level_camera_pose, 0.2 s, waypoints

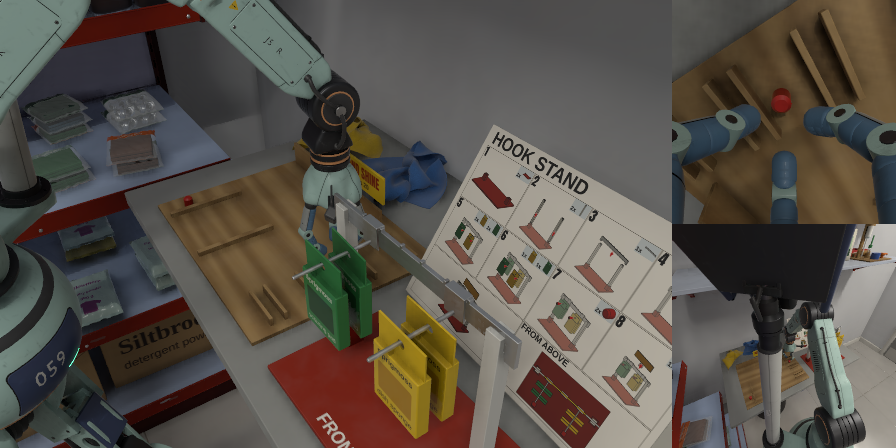R -27 594 790, 0 100 0, -88 0 48, 32, tips 0 -26 147, 20 12 147, -19 11 147. Base. Camera 672, -2 58 82, 100 4 0
R493648448500600500412500548032t500500500i500500500m500500500 B500500500

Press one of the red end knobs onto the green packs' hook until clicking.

R493653447500600500413500549032i500500501
